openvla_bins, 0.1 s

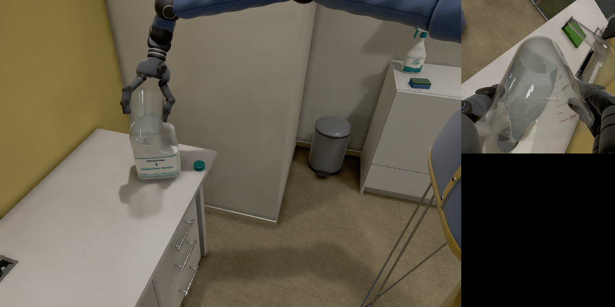R -279 -137 1112, -19 98 0, -84 -16 -52, 103, tips 0 -64 176, 15 62 178, -15 61 178. Camera 923, 0 -78 -63

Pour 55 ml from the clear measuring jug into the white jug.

128 128 128 128 128 128 148 128 128 128 128 128 128 128 128 128
